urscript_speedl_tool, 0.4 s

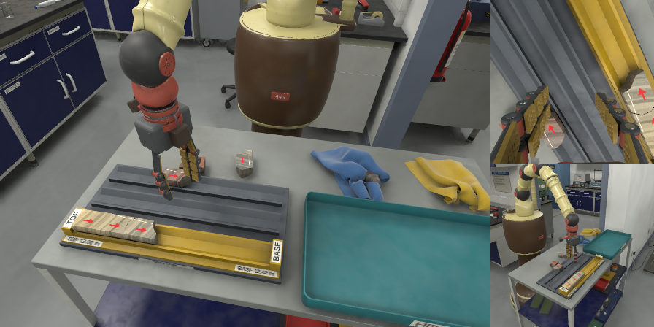R -130 472 462, 5 100 4, -59 6 -80, 63. Base. Camera 583, 2 67 74, 100 -3 0

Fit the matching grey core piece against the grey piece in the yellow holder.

speedl(in_tool([0.015, -0.219, 0.031, -0.09, 0.03, 0.92]), a=5)
rq_move(134)
set_base([0.000, 0.000, 0.000])
